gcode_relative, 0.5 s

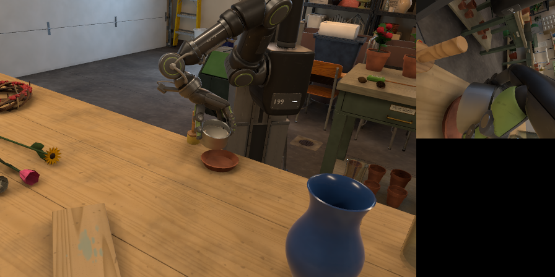R 288 -286 77, 43 11 -89, -24 97 0, 71, tips 16 0 113, 26 86 113, 7 87 115, -12 85 111, -28 83 97. Camera 1111 -537 471, -87 24 -44, 23 97 7

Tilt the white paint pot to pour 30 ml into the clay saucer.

G91 G1 X0.1 Y-0.5 Z-3.8 A-3.5 B12.4 C-0.3 S56.0
M100 (little) 0.0 -1.0 0.0
